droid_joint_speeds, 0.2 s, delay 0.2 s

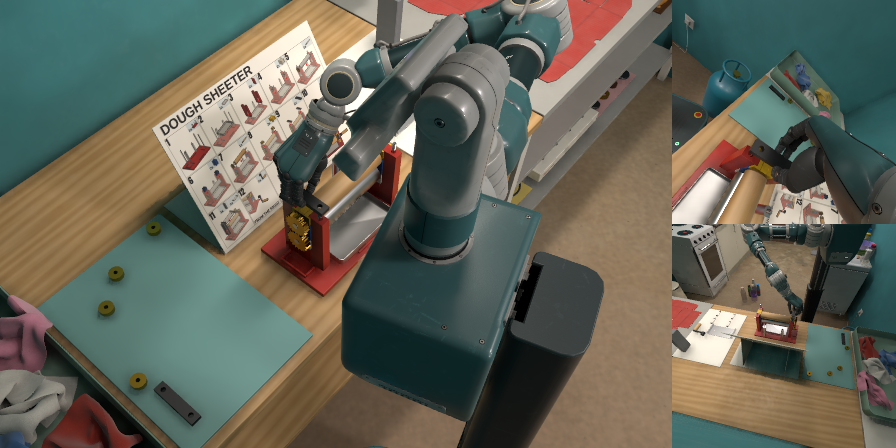R joints 74 94 -98 122 112 -44 -66, 354 -275 210, 8 -1 -100, 25 97 1, 17, tips 15 28 124, 23 61 125, 6 60 126, -10 43 56, -22 41 51. Torso joints 843. Base. Camera -39 460 1220, 25 -55 -80, -91 -41 0

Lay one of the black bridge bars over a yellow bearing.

[-0.03, -0.02, -0.02, -0.02, -0.01, 0.06, 0.01, 0.97, 0.000, 0.000, 0.000, 0.000, 0.000, 0.000, 0.000, 0.000, 0.000, 0.000, 0.000, 0.000, 0.000, 0.000, 0.000, 0.000, 0.000, 0.000, 0.00]
